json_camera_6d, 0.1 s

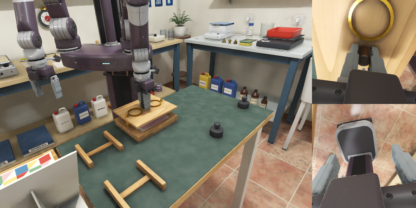R -461 -43 823, 5 88 48, -96 -9 28, 94. L -48 5 831, 5 88 48, -66 -33 68, 21. Base. Camera 490, -5 -88 -48
{"right": {"position": [-0.461, -0.043, 0.823], "rotation": [-0.285, 0.472, -0.834, -0.957, -0.092, 0.275], "gripper": 0.094}, "left": {"position": [-0.048, 0.005, 0.831], "rotation": [-0.751, 0.350, -0.560, -0.658, -0.331, 0.676], "gripper": 0.021}, "base": [0.000, 0.000, 0.000]}

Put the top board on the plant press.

{"right": {"position": [-0.461, -0.043, 0.823], "rotation": [-0.285, 0.473, -0.834, -0.957, -0.092, 0.275], "gripper": 0.094}, "left": {"position": [-0.047, 0.009, 0.834], "rotation": [-0.751, 0.350, -0.560, -0.659, -0.330, 0.676], "gripper": 0.012}, "base": [0.000, 0.000, 0.000]}
